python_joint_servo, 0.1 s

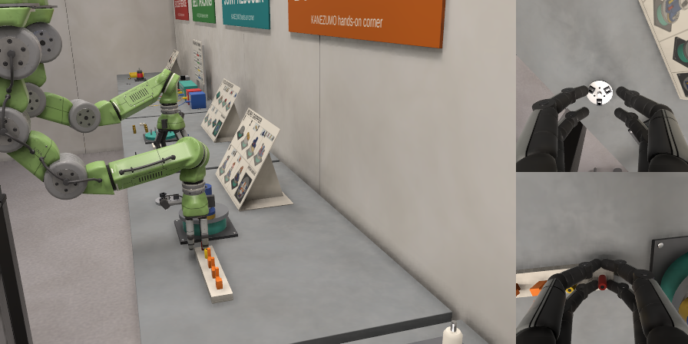R joints -5 -14 42 72 137 124 57, 456 -163 39, 0 0 -100, 8 100 0, 0, tips 19 -7 145, 18 6 144, -18 13 146, -18 -12 146. L joints 20 -21 74 57 124 142 -111, 452 334 160, 0 0 -100, 81 -58 0, 39, tips 18 28 147, 18 -27 146, -18 -28 146, -18 28 147. Torso joints 844. Base. Camera 304 -1471 645, 23 93 -30, 97 -25 -3
right.servo_j([-0.091, -0.248, 0.734, 1.251, 2.391, 2.158, 0.991])
right.gripper.move(0.000)
right.move_thumb(0.019, -0.007, 0.145)
right.move_index(0.018, 0.006, 0.144)
right.move_middle(-0.018, 0.013, 0.146)
right.move_ring(-0.018, -0.012, 0.146)
left.servo_j([0.352, -0.367, 1.296, 0.992, 2.168, 2.484, -1.944])
left.gripper.move(0.039)
left.move_thumb(0.018, 0.028, 0.147)
left.move_index(0.018, -0.027, 0.146)
left.move_middle(-0.018, -0.028, 0.146)
left.move_ring(-0.018, 0.028, 0.147)
torso.move(0.844)
base.move(0.000, 0.000, 0.000)

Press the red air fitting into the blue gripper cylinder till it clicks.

right.servo_j([-0.089, -0.252, 0.747, 1.254, 2.380, 2.175, 0.980])
right.move_thumb(0.019, 0.000, 0.141)
right.move_index(0.018, -0.006, 0.138)
right.move_middle(-0.018, -0.004, 0.138)
right.move_ring(-0.018, 0.004, 0.138)
left.gripper.move(0.040)
left.move_thumb(0.018, 0.028, 0.146)
left.move_index(0.018, -0.028, 0.146)
left.move_ring(-0.018, 0.028, 0.146)
